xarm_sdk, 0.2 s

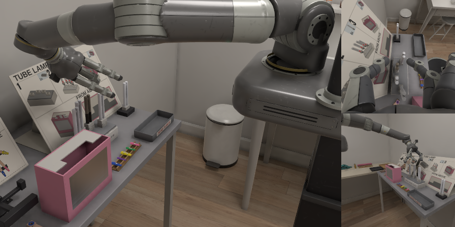R 699 3 249, -1 -71 -70, -100 1 0, 45, tips 0 -35 176, 30 125 157, 0 33 178, -30 123 159. Camera -40 930 765, 36 -80 -48, -90 -43 4
arm.set_servo_cartesian([699.3, 3.2, 249.2, 179.8, -45.2, -90.6])
arm.set_gripper_position(250)
arm.move_thumb(0.0, -35.3, 175.9)
arm.move_index(30.3, 124.8, 156.8)
arm.move_middle(0.0, 32.8, 178.1)
arm.move_ring(-30.3, 123.1, 158.5)

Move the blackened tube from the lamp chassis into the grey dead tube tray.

arm.set_servo_cartesian([699.5, 3.5, 245.1, 179.7, -45.2, -90.6])
arm.set_gripper_position(205)
arm.move_thumb(0.0, -30.8, 175.9)
arm.move_index(30.3, 124.6, 156.7)
arm.move_middle(0.0, 28.3, 178.1)
arm.move_ring(-30.3, 125.1, 157.0)
